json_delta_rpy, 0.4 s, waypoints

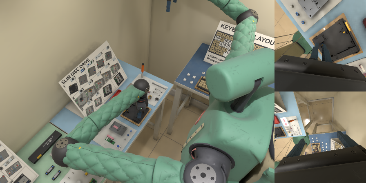R 543 -718 1226, 0 0 -100, 0 -100 0, 110. L 482 -133 845, -4 22 -97, 56 -81 -21, 13. Camera 174 535 1978, 27 -57 -78, -90 -44 0

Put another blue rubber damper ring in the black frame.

{"right": {"position": {"x": -0.1, "y": 0.0, "z": 0.1}}, "left": {"position": {"x": 1.0, "y": 27.9, "z": 2.9}, "rotation": {"roll": -4.3, "pitch": 1.1, "yaw": -25.9}}}
